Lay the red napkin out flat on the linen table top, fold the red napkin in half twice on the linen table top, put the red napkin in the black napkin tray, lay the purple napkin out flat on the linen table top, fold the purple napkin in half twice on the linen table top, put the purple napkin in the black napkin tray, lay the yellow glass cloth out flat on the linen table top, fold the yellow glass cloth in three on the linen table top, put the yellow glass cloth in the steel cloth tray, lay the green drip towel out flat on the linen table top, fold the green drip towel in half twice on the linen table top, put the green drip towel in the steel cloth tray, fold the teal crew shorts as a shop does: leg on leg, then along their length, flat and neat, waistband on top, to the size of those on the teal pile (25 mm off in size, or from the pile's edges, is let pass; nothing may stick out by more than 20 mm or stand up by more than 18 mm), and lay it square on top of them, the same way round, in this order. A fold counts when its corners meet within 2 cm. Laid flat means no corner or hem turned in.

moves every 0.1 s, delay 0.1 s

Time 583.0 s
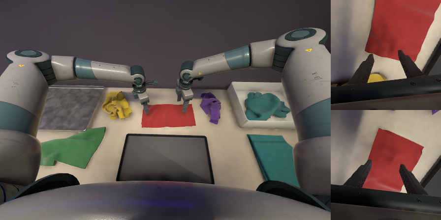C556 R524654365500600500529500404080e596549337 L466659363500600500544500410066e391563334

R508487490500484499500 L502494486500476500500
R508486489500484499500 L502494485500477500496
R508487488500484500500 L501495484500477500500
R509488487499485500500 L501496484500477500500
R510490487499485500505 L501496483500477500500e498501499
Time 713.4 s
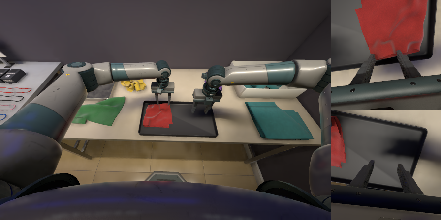C556 R549649351498600501600502499067e626558319 L495661374500600499400500503062e418577341

hold
hold
hold
L500502499
L500505499
L500510498
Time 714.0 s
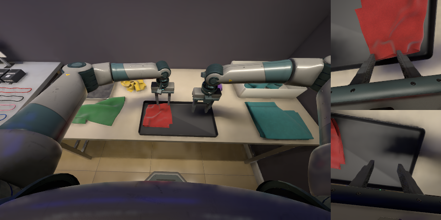C556 R549649351500600500600500497067e624557321 L495661374500600500400500503062e418578341

L500513497
L501515496
L501515496
L500513497
L500510498
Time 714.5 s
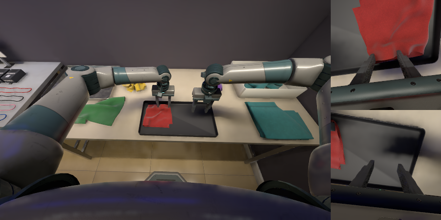C556 R549649351500600500600500498067e624557321 L495667373500600499400500503062e419581340

L500506499
hold
hold
hold
L499501499500500500490
hold
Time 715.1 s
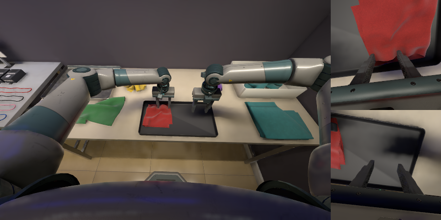C556 R549649351500600500600500497067e624557321 L495669373500600500400500503062e419582340

hold
hold
L499501498500500500490
hold
hold
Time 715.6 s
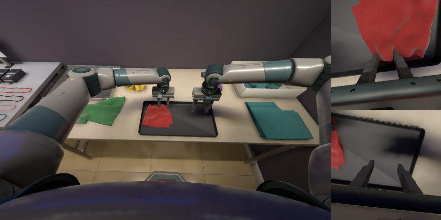C556 R549649351500600500600500498067e624557321 L495669373500600500400500503042e419583340

hold
L498500499500500500490
hold
hold
hold
L499501499500500501490
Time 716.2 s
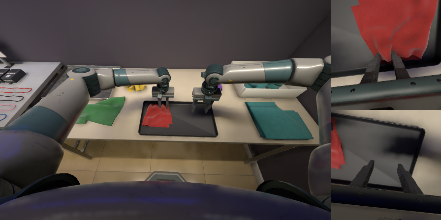C556 R549649351500600500600500498067e624557321 L495669373501600500400501503033e419583340

hold
hold
hold
L499501498500500500490
hold
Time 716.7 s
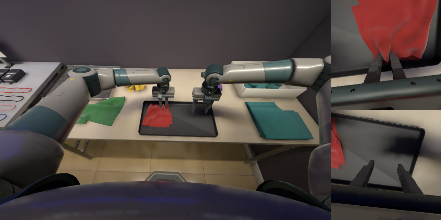C556 R549649351500600500600500498067e624557321 L495669373500600500400500503023e419583340

hold
hold
L499501499500500500493
L499501499500500500493
hold
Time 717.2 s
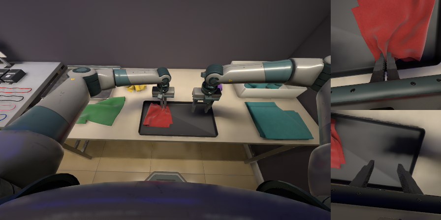C556 R549649351500600500600500498067e624557321 L495669373500600500400500503006e419583340

hold
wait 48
R497499500500500500503 L498494498
R495499502500500500497 L496486498
R491499504 L492475499500500500495
R486498506500500500493 L487466500
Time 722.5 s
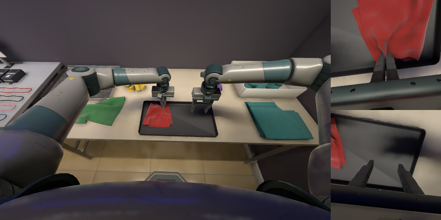C556 R548649352500600500600500497064e624557321 L495667372500600500400500503005e418582340

R480498509 L481463500e480477501
R475498511 L475465499
R472499514 L470468500500500500500
R469499515 L466472499
R467499517 L463476500
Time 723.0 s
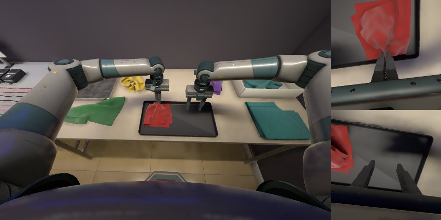C556 R540649356500600500600500498063e617558326 L486653373500600500400500503003e410574340

R465500518e464500520 L461481500
R463500517 L460487500
R461500516 L460493500
R460500515 L460497500
R459502515 L461500499e472495487
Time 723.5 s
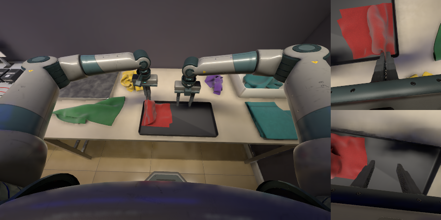C556 R525649364500600499600500498063e603558334 L470647373500600500400500503003e396569335

R460504513 L462501499
R460506512 L462502499
R460508511 L464502500
R461509510 L465503500
R466508508 L471504500
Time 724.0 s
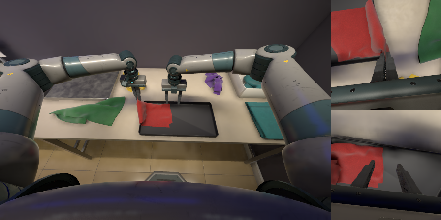C556 R508652369500600499600500497063e586561340 L455648373500600500400500503003e384567329

R474506505 L477504499
R484503502 L487502499
hold
L499499499
hold
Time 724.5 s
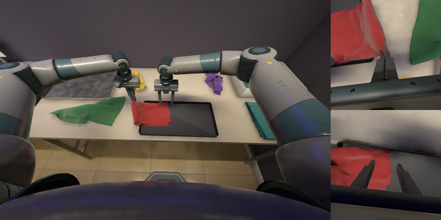C556 R500654371500600500600500498063e576563341 L448649373500600500400500503003e378568325

hold
hold
hold
R502499499 L502498499
R503499499
hold
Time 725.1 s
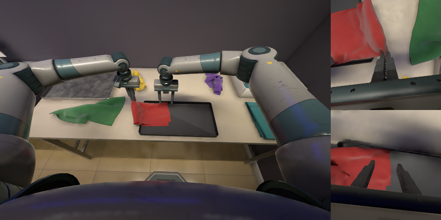C556 R500654371500600500600500498063e576563341 L447649373500600500400500502003e378568325

hold
L501499499
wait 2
R495505502500500500504
R489512505
R483521508
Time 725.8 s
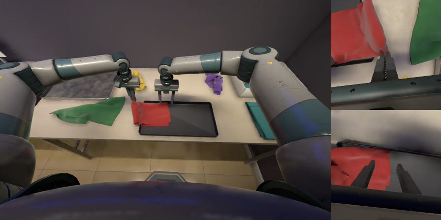C556 R500654372500600500600500497063e576564341 L447649373500600500400500503003e378568325

R482526509
R486526506
R492522503
R497518501
R499517500
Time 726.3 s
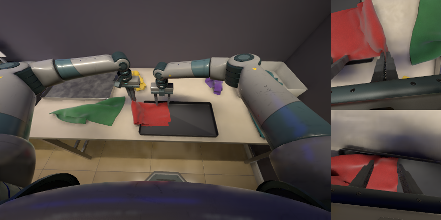C556 R494664375500600499600500498067e568570341 L448649373500600500400500503003e379568325

R500514499
R500510499
R501505499
hold
R501502499
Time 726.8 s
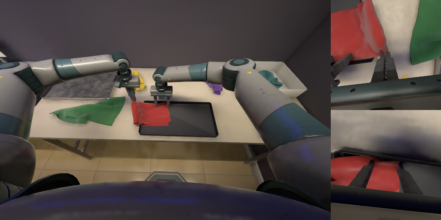C556 R493669375500600500600500498067e566574341 L448649373500600500400500503003e378568326

hold
hold
R501502499500500501490
hold
hold
hold
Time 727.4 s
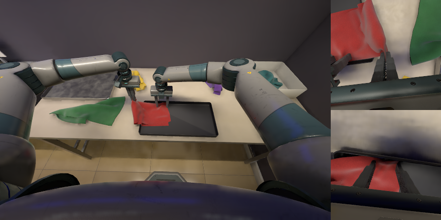C556 R493669375500600500600500498057e566574341 L448649374500600500400500503003e379568326

R501501499500500500490
R501502499500500500490
hold
hold
R501502499500500500492
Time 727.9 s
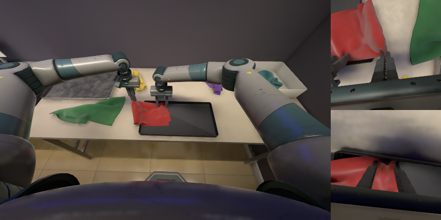C556 R493669375500600500600500498047e566574341 L448649374500600500400500502003e378568326

R501501499
hold
hold
R502501498500500501490
R502501498500500501490
R502501498500500500503
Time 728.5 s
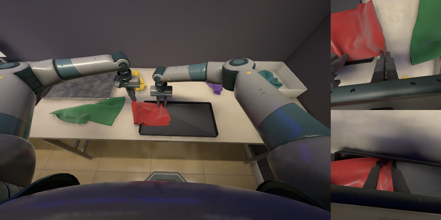C556 R493669375500600500600500498030e566574341 L448649374500600500400500502003e378568326

hold
R502501499500501500492
R502501499500501500490
hold
R502501498500500500500
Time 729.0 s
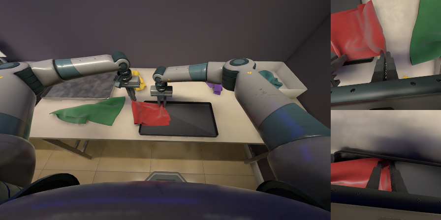C556 R493669375500600500600500497023e566574341 L448649374500600500400500502003e379568326

R502501498500500500490
R502501499500500500490
R502501499500500500496
hold
R502501499500500500493
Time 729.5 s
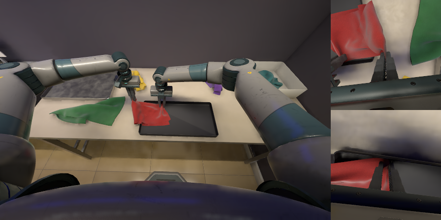C556 R493669375500600500600500497016e566574341 L448649374501600500400501502003e378568326

hold
hold
hold
R503501499500500499495
R503501499500500499495
hold
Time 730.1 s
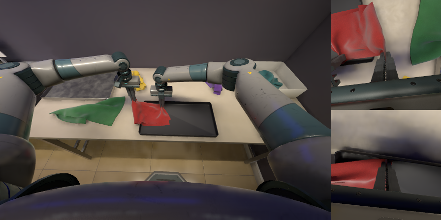C556 R492669375499600500600501498003e566574341 L448649374501600500400501502004e378568326

R504502499
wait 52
R504494499 L500496499
R505485498 L501494499
R507471497 L503490498
R509460495 L504486497
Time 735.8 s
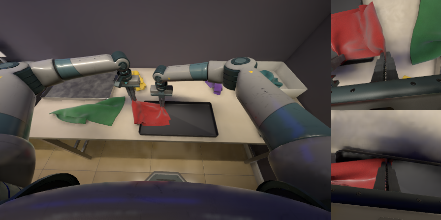C556 R493667375500600500600500498003e567573341 L448649373501600500400501502004e378568325

R510454493 L506482496
R510451492 L507480496
R511451491 L508478495
R512452490 L509475494
R514453489 L510472492
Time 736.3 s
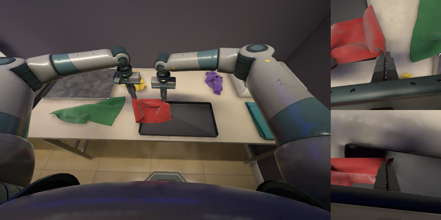C556 R497648372500600500600500498003e573562342 L450641372500600500400500502003e379565326

R515454487 L512469489
R517456486 L514467487e506483506
R518457484 L516466485
R520458481e523473494 L518467482
R521461478 L519468479
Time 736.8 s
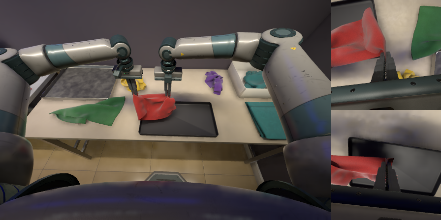C556 R503630367500600501600500498003e582550341 L455629368501600500400501502003e380558328

R523465473 L520470475
R523469469 L521472471
R524473464 L521476466
R524477461 L521480463e510487507
R523481459 L520482460
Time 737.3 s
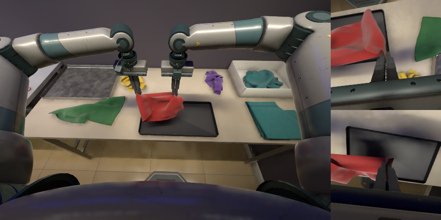C556 R511616356500600501600500498003e593540337 L464616357501600501400501502004e383552330

R522484458 L520484458
R521487457 L519487456
R520489458 L519489457
R518493463 L516492462
R514496471 L512494469
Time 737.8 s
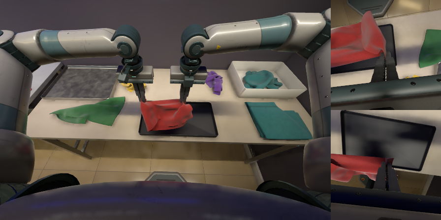C556 R520611339500600501600500498003e603536333 L472612341501600501400501502004e387549333

R509498481 L507497481
hold
L501500496
hold
hold
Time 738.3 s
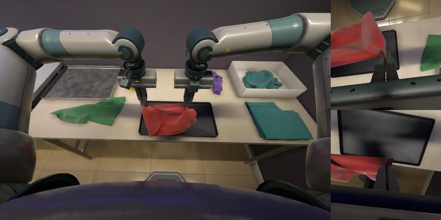C556 R523610333500600500600500498003e607535331 L475611335501600500400501502004e390548334

hold
hold
L499499499 B505499500
B513496500
B523493500
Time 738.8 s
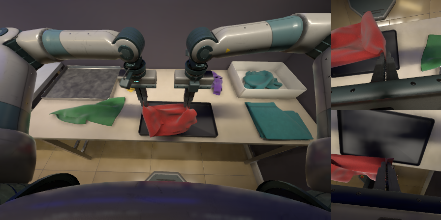C555 R523610334500600500600500498003e607535332 L475611335501600500400501502004e390548335

B531491500
B538490500
B543488500
B547487500
B550486501
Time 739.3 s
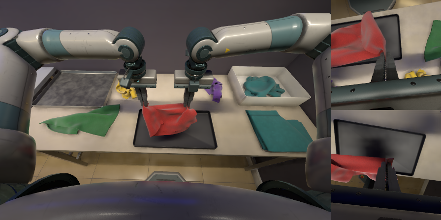C556 R523610334500600500600500498003e606535329 L475611335501600500400501502004e389548332

B552485501
B551485500
B549486500
B545487500
B540489500
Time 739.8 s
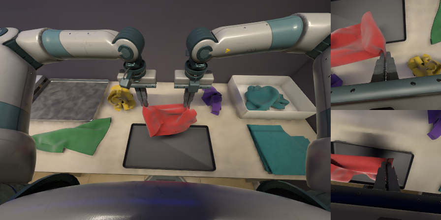C556 R523610333500600500600500498003e606535328 L475611334501600500400501502004e389548331

B533491500
B526493500
B517495500
B508498500
R500499498
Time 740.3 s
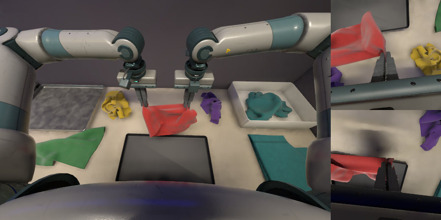C556 R523610332500600500600500498003e607535329 L475611334501600500400501502004e389548333

hold
hold
hold
hold
hold
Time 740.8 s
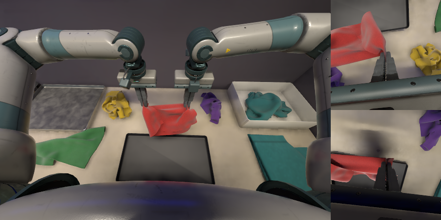C556 R523610333500600500600500498003e607535331 L475611335501600500400501502004e390548335

hold
hold
R500499498 L500499498500500500500
hold
hold
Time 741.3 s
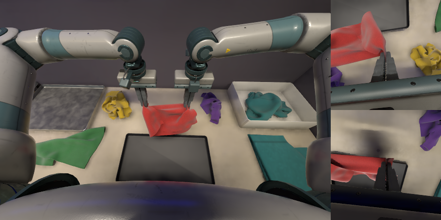C556 R523610333500600500600500498003e607535331 L475611335501600500400501502004e390548334

R493495502 L493495502
R484490504 L484491504
R471483507 L472484507
R460478509 L462480509
R454475510 L456478510
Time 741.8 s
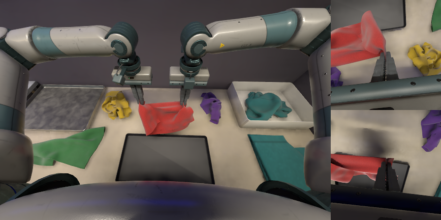C556 R517607335500600500600500498003e602534333 L469608336501600500400501502004e385547332

R452474510 L454479511
R452475510e453483511 L454482511
R452475510 L454485510
R451476510501501502500 L455490510500501499500
R450476509501501504500 L456494509500501497500
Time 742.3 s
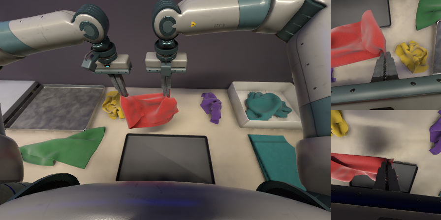C556 R498597339501600500600499498003e584527338 L451600341502600500400502502004e370544321

R449477509501500506500 L456497509500500494500e462506461
R448477509500500507500 L457498508500500492500
R447478509500500507500 L457498508500500490500
R447478509501500508500 L458498507500500490500
R447479508501500508500e463495500 L457499507500500490500
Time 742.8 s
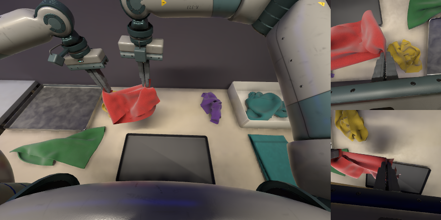C556 R476587344493600500600507497003e568523340 L433599345512599499401512503003e355546304

R449480507501500508500 L459499507500500490500
R456483506501500507500 L464499506500500491500
R466486504501500506500 L472498504501500493500
R479491503 L483499502
R491495501
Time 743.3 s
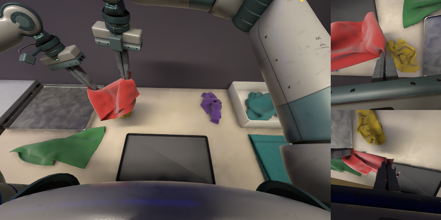C556 R457580347484599500599516497003e553521339 L417599348525597499403525503003e344550287

hold
L501499499500500500500
hold
hold
L501499498500500500537
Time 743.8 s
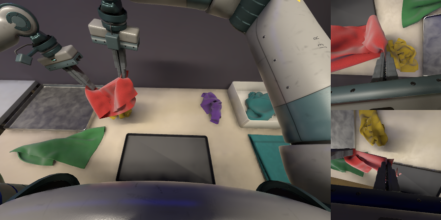C556 R456580347483598501598517497003e552521339 L416599348526597499403526503003e343550286

hold
hold
hold
hold
hold
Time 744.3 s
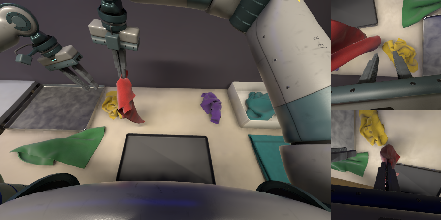C556 R456580347483598501598517497003e552521339 L416599348526597499403526503040e344550286

hold
hold
L486496495500500495510
L471493490500500490520
L459490487499499486500
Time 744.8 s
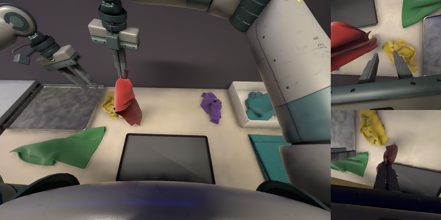C556 R456580347483598501598517497003e552521339 L414599347528596499404528503057e343550285

L457490485499500486500
L469492489500500490500
hold
hold
hold
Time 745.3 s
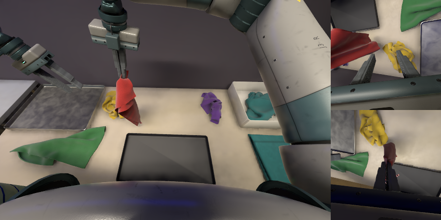C556 R456580347483598501598517497003e553521340 L401596344542591499409542503060e337551269

hold
hold
hold
hold
hold
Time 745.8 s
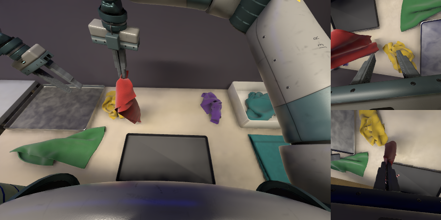C556 R456580347483599501598517497003e553521339 L401596343542591499409542503060e337551269

hold
hold
hold
hold
hold
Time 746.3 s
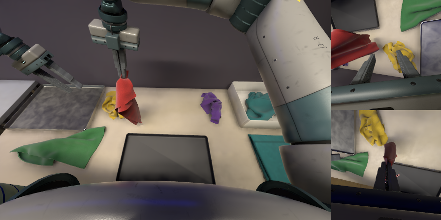C556 R456580347483598501598517497003e553521339 L401596343542591499409542503060e337551269

hold
hold
hold
hold
hold
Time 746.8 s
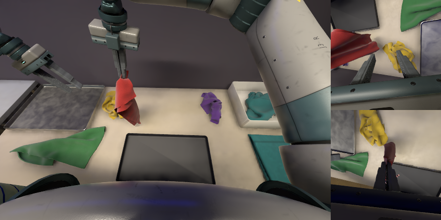C556 R456580347483598501598517497003e553521339 L401596343542591499409542503060e337551269

hold
hold
hold
hold
hold
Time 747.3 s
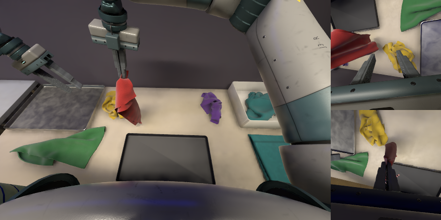C556 R456580347483598501598517497003e553521339 L401596343542591499409542503060e337551269

hold
hold
hold
hold
hold
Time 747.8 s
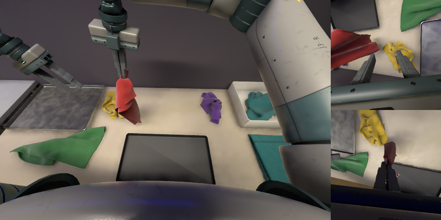C556 R456580347483598501598517497003e553521339 L401596343542591499409542503060e337551269

hold
hold
hold
hold
hold
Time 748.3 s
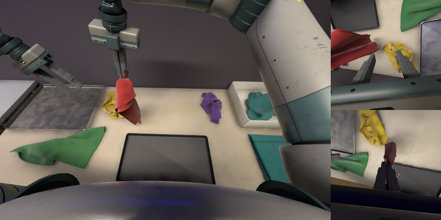C556 R456580347483598501598517497003e553521339 L401596343542591499409542503060e337551269

hold
R501507499 L501500497499497501500
R501517499 L500502495498494503500
R502529501 L499505493496489506500
R504537504 L499507492494486508500e500497501
